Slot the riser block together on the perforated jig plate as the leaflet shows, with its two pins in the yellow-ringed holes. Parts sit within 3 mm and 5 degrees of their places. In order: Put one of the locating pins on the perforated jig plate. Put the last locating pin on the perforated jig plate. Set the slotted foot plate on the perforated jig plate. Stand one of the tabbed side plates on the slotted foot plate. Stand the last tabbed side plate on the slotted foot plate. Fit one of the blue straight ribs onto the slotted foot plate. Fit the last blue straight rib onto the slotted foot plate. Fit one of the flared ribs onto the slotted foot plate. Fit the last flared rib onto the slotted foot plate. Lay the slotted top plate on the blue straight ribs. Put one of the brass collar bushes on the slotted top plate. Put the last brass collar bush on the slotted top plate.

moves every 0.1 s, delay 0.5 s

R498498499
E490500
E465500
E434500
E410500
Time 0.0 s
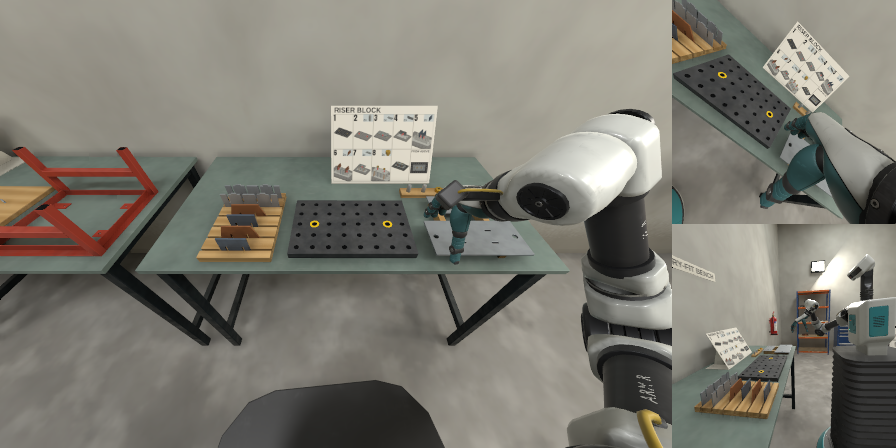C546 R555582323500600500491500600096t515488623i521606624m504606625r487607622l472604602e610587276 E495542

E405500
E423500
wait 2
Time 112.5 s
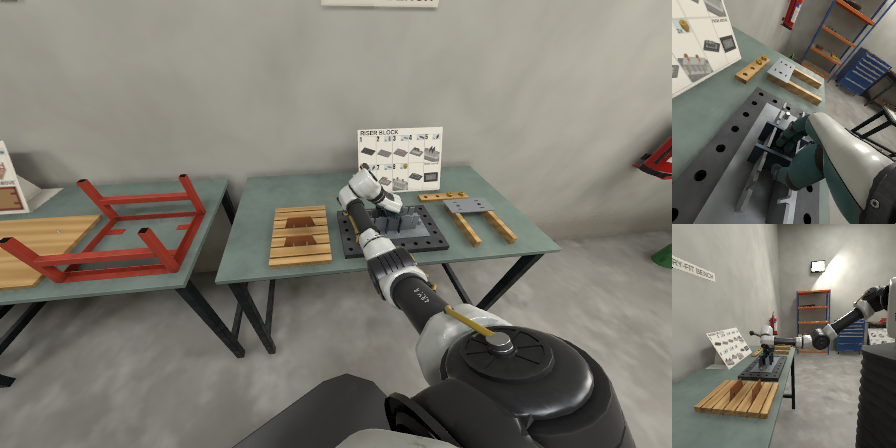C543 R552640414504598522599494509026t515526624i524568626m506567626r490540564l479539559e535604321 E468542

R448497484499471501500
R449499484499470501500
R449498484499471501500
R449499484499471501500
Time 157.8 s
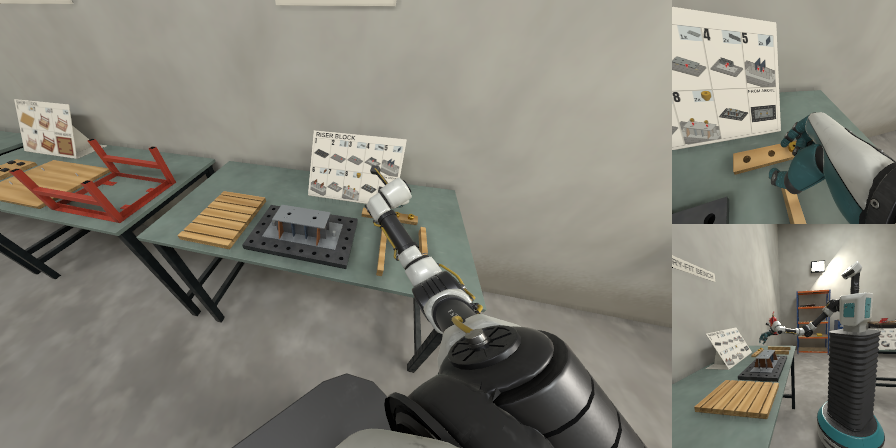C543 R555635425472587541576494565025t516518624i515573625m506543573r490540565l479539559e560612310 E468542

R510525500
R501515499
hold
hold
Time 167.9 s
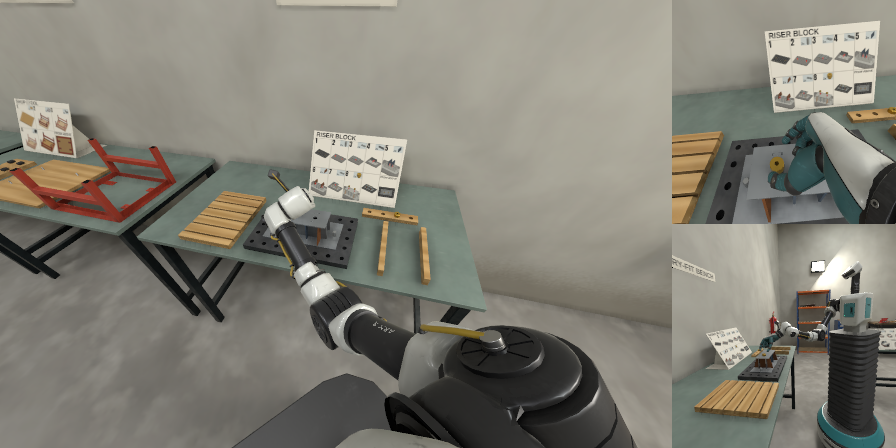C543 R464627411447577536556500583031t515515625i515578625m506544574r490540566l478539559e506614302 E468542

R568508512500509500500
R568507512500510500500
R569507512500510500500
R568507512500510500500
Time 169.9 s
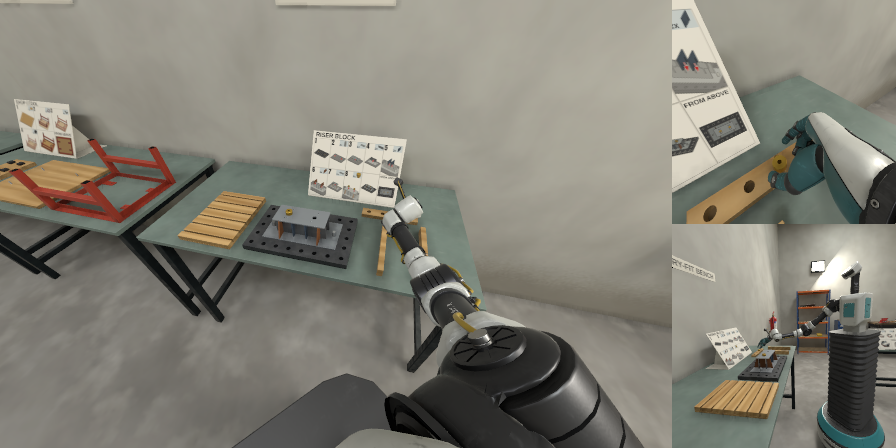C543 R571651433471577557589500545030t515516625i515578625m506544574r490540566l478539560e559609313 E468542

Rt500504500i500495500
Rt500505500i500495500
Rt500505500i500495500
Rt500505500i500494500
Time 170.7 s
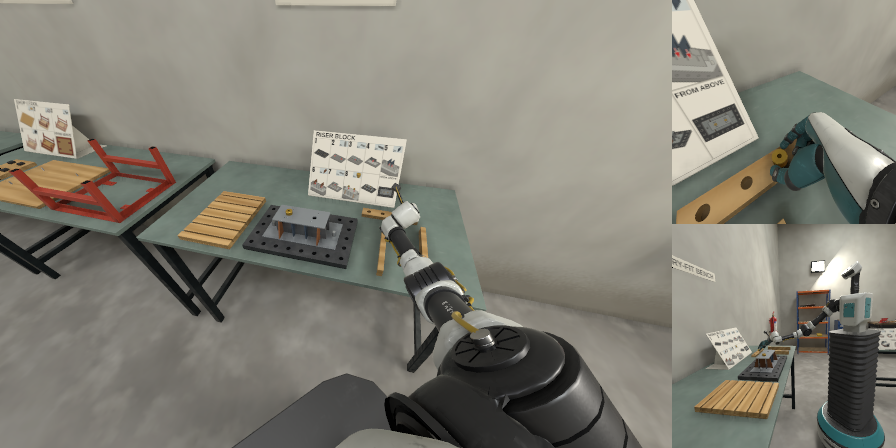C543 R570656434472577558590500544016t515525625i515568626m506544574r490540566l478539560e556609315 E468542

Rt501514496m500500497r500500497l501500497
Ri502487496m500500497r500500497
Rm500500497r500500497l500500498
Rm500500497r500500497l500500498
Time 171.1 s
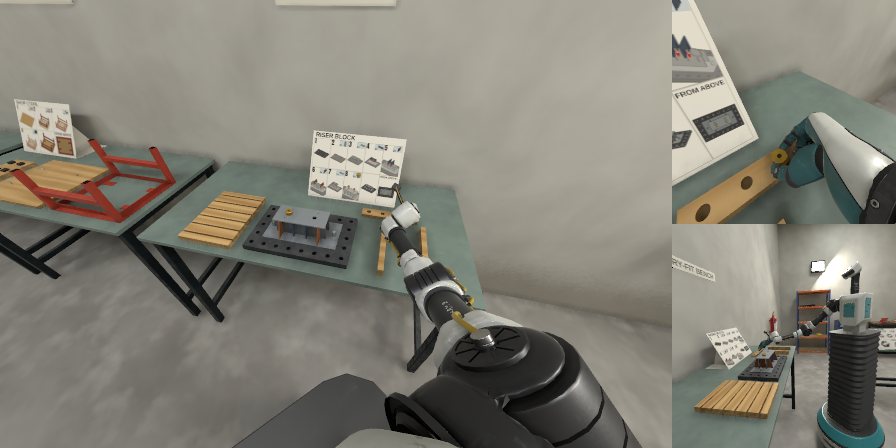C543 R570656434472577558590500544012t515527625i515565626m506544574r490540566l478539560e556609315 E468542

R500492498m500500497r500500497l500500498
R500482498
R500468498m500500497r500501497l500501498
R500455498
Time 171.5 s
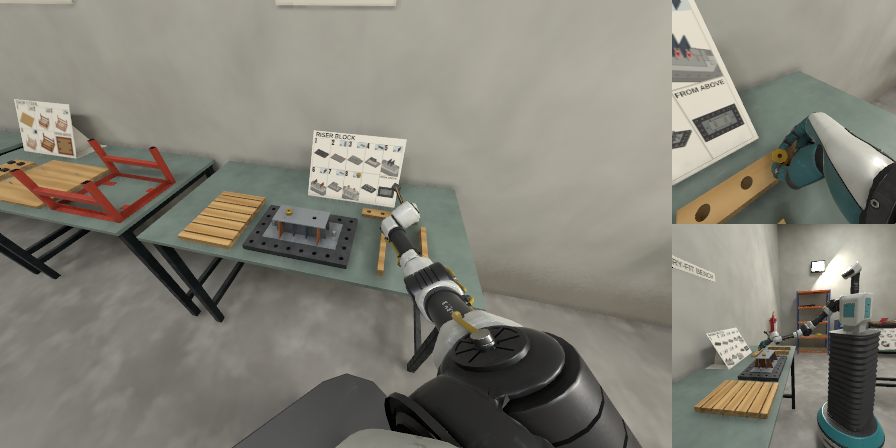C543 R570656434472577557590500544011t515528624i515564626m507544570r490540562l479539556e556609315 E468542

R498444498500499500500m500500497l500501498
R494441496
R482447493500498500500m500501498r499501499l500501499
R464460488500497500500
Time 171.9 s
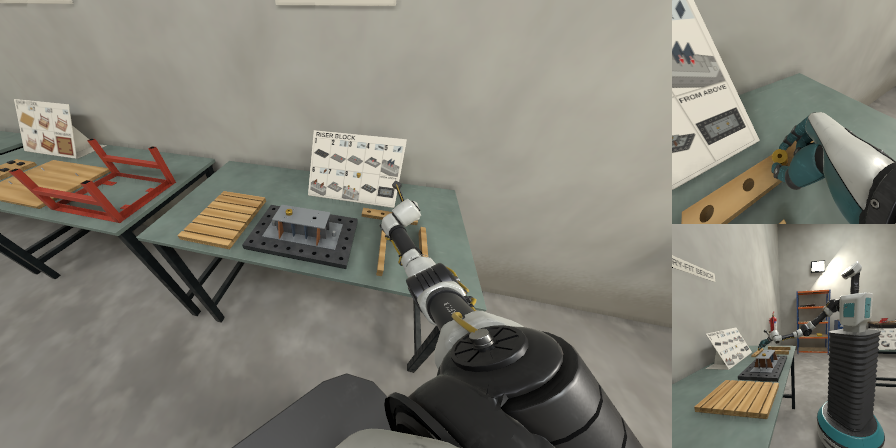C543 R570653434472577558590500544011t515528624i515564625m507544567r490540559l479540554e557610314 E468542

R449476483500495500500
R441489480500495500500r500502499
R439497479500494500500
R438499479500494500500
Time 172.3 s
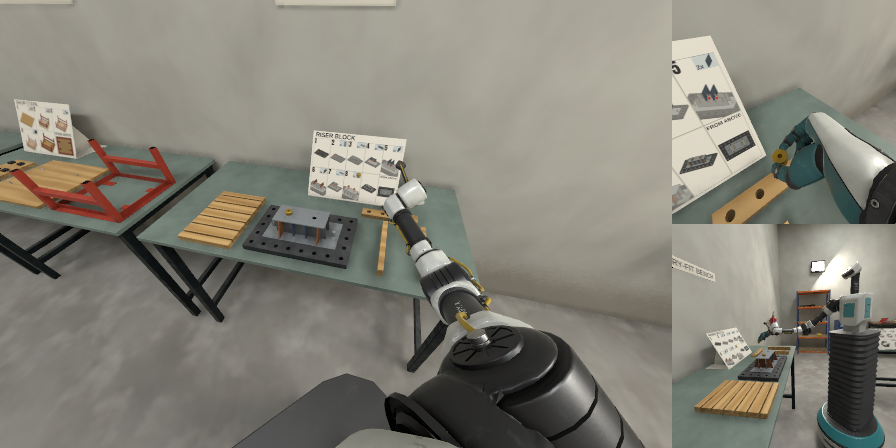C543 R569632433471577558589500545011t515528624i515564625m507544564r490541557l478541552e564608313 E468542

R438498479500494500500
R438498479500495500500
R439499479500495500500
R439498479500494500500
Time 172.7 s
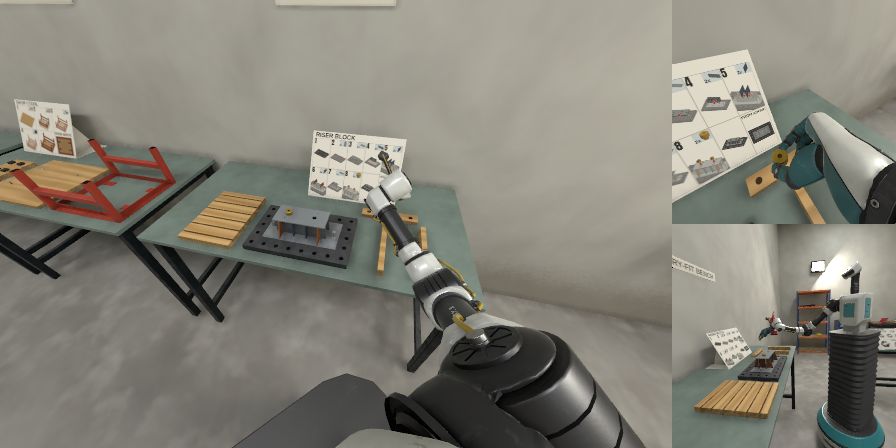C543 R549624427468577556587500550011t515528624i515563625m507545563r490543556l478542551e561611312 E468542

R439497479500494500500
R438498479500494500500
R442501480500495501500
R446504481500495501500
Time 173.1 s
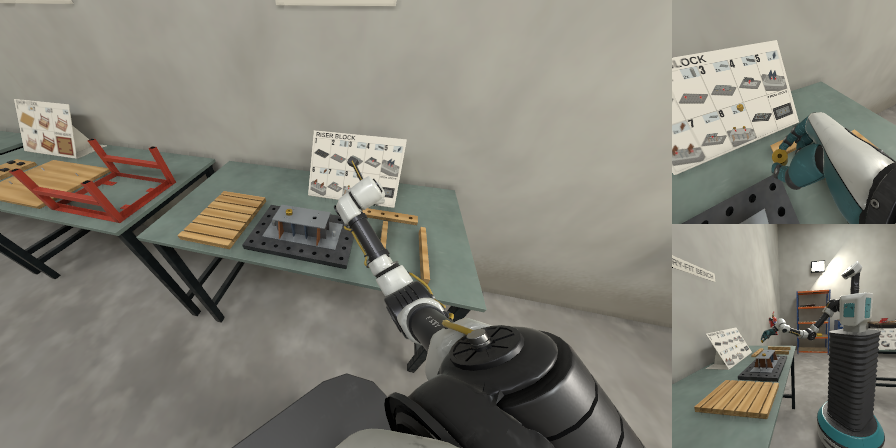C543 R524624418464577553583499556011t515528624i515563625m507545563r490543556l478542551e545618308 E468542

R458509484500496500500
R475514490
R490515495500499500500
R497508498
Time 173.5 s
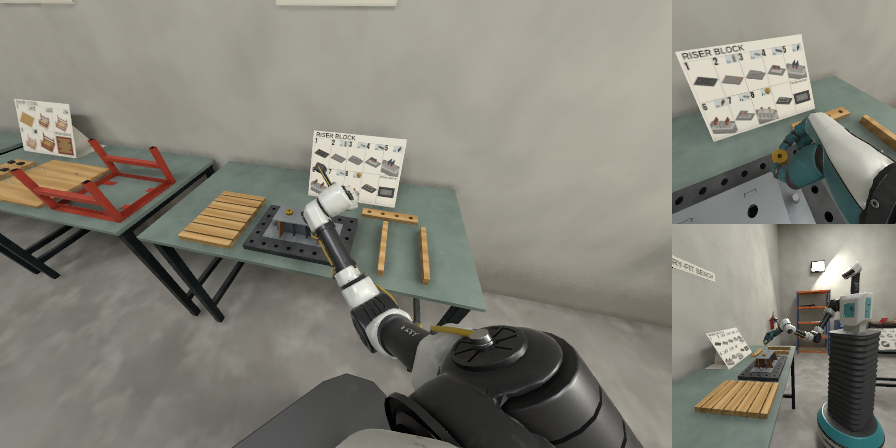C543 R500624410460577550578499563011t515528624i515563625m507545563r490543556l478542551e527621302 E468542

hold
hold
hold
R500499499
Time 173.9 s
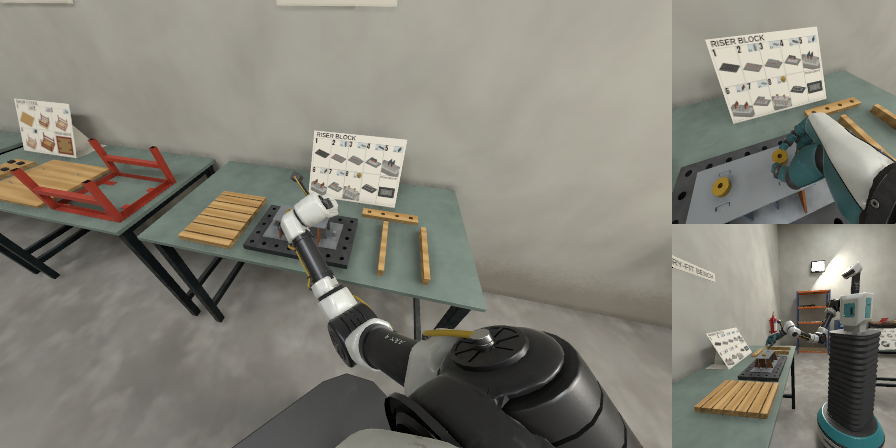C543 R486628405458577548575499566011t515528624i515563625m507545563r490543556l478542551e515622296 E468542

R500501499
R500503499
R500503499
R500503499
R500503499
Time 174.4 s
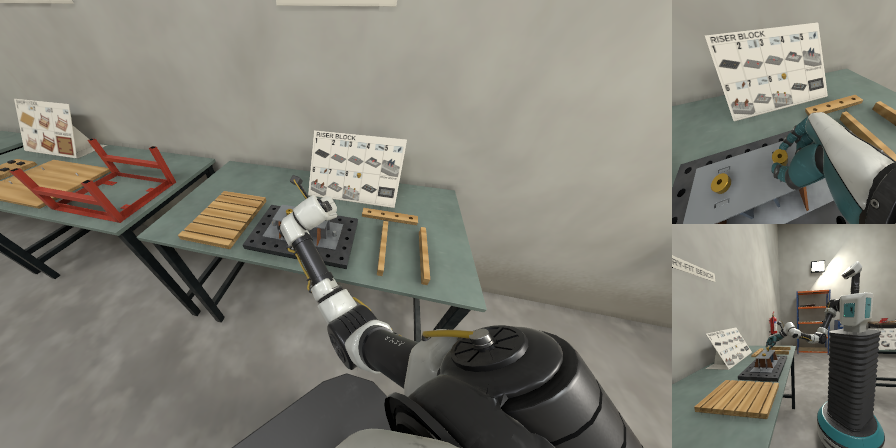C543 R485630405458577548575500566011t515528624i515563625m507545563r490543556l478542551e514622295 E468542

R500504499
R500503499t503513497
R500503499
R500502499
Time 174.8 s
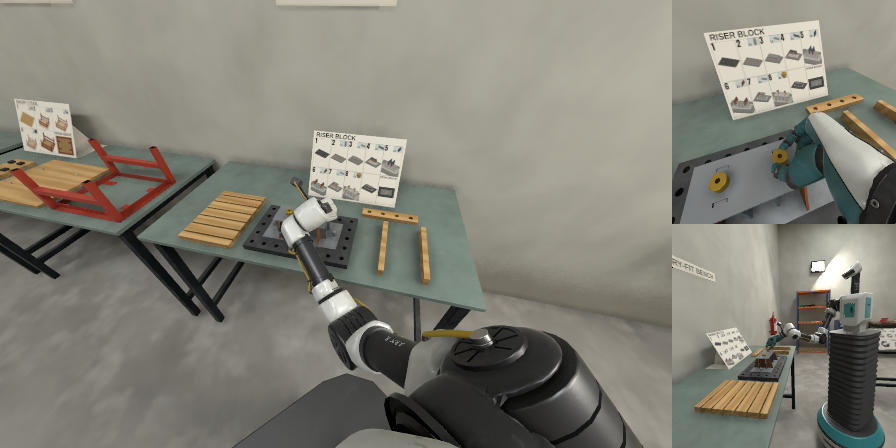C543 R485632405458577548575500566011t515528624i515563625m507545563r490543556l478542551e515623295 E468542

hold
hold
Rt500508498i501493498
Rt500501500i500499500
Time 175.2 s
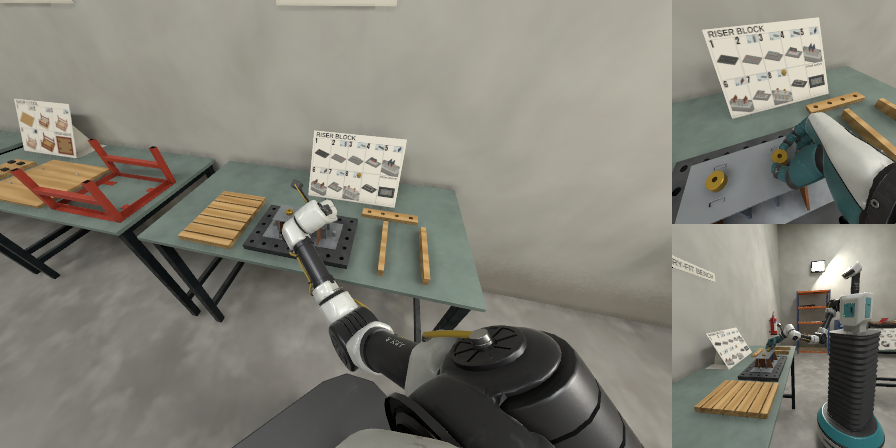C543 R485634406458577548575500566011t516528624i515563625m507545563r490543556l478542551e515623295 E468542

Rt500498500i500502500
Rt500496500i500504500
Rt500493500i500509500m500500502r500499502l500499501
Rt499493500m500499506r500498504
Rt499494500r500497505l501498505
Rt499498500m499500506r500499506l500500504
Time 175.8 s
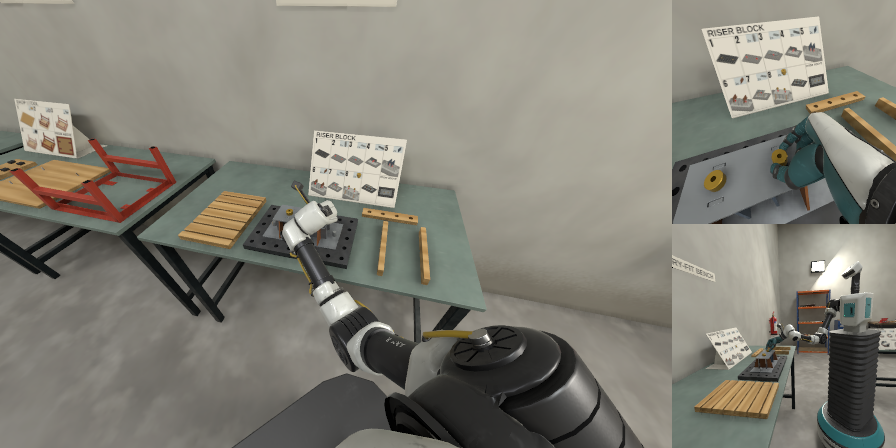C543 R485635406458577548575500566013t516526625i515564625m507545563r490543556l478542551e515623295 E468542

R499497498m499500505l500499503
R499494498m500499505r500500504l500500502
R500486498t499501500m500500502r500500502
R500476498t500502500m500500502r500500502l501500502
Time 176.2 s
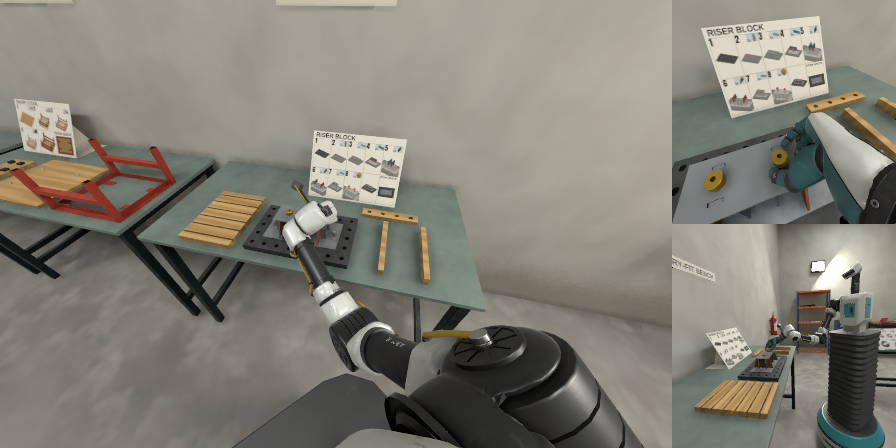C543 R485635406458577548575500566024t516520625i515573626m507544567r490541559l478541552e515623295 E468542

R502467494
R507461487
R512458479l500500501
R514460476
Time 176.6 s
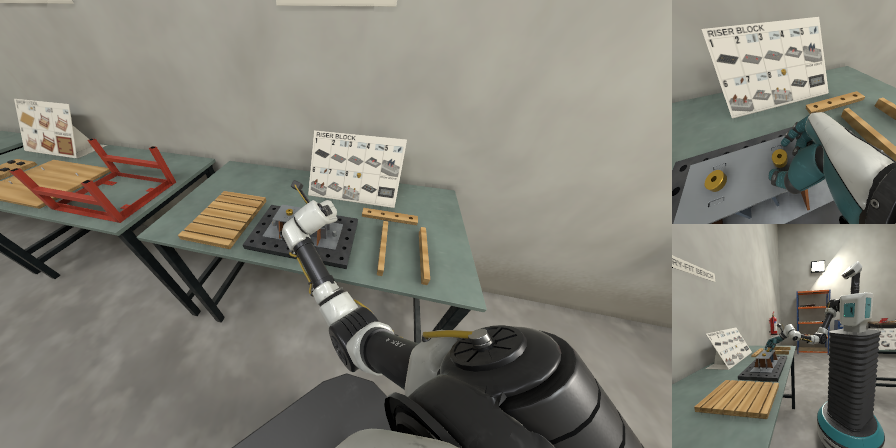C543 R485634406458577548575500566025t515518625i515574626m506543573r490540565l478540557e515623295 E468542

R513465477
R510473481
R506482487
R503490493
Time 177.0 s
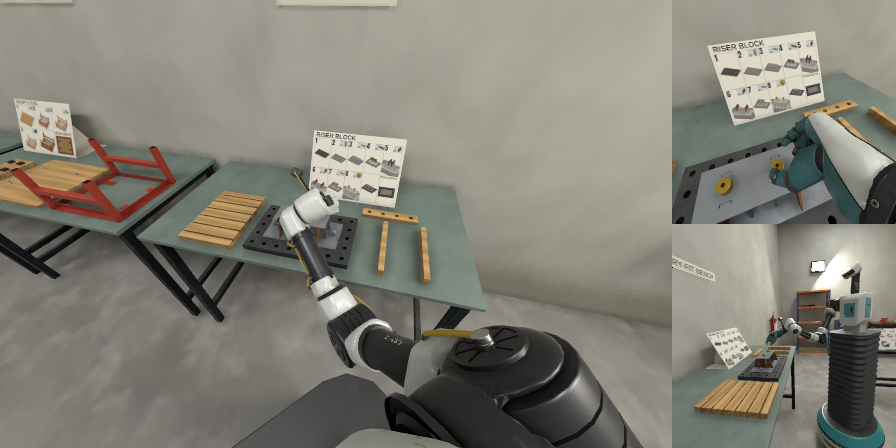C543 R487621402458577548575500566023t515520625i515574626m506543574r490541566l479539559e514622296 E468542

hold
hold
hold
hold
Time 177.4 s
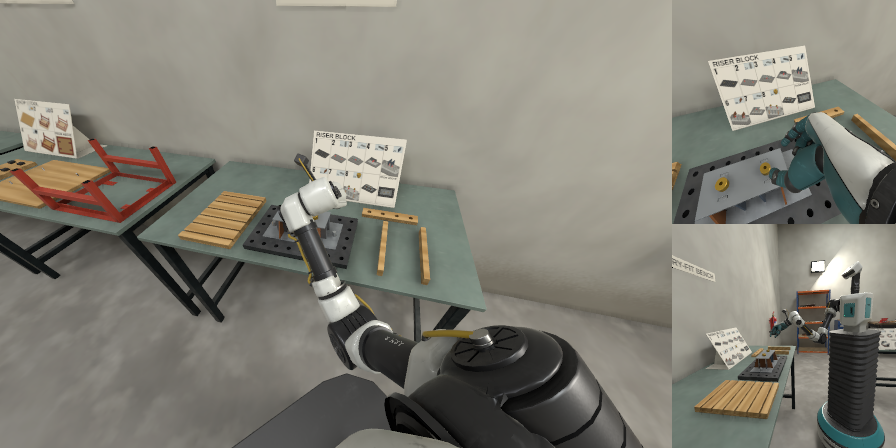C543 R492608395458577548575500566023t515520625i515574626m506543574r490541566l478539559e514623295 E468542

hold
hold
hold
hold
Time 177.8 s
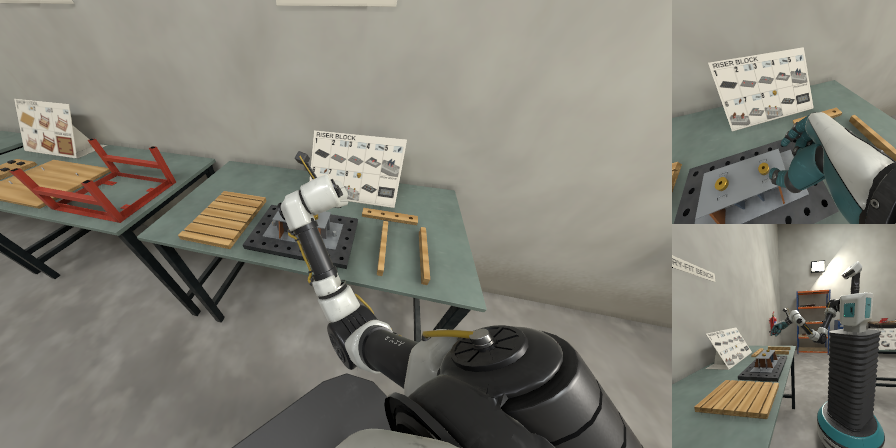C543 R493607394458577548575500566023t515520625i515574626m506543574r490541566l478539559e514622295 E468542

hold
hold
hold
hold
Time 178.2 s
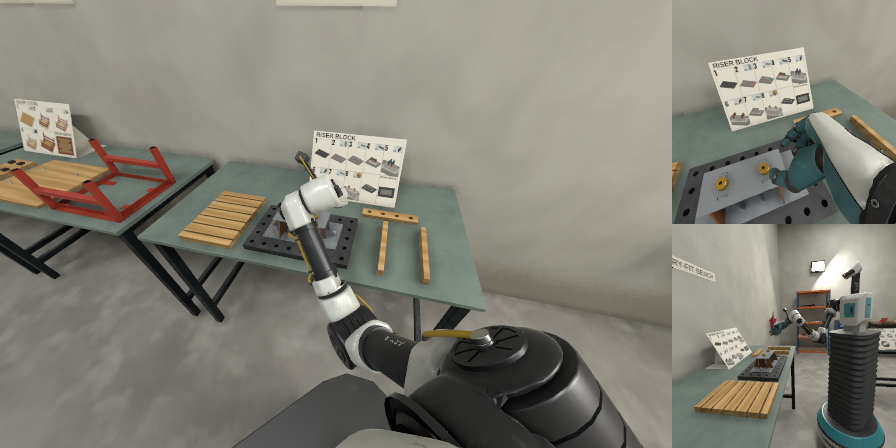C543 R493607394458577548575500566023t515520625i515574626m506543574r490541566l478539559e514622295 E468542

hold
hold
hold
hold
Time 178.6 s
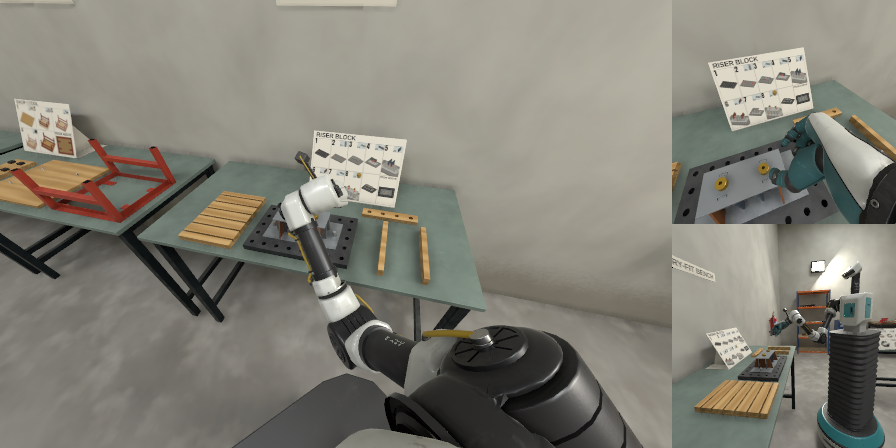C543 R493607394458577548575500566023t515520625i515574626m506543574r490541566l478539559e514622295 E468542

done
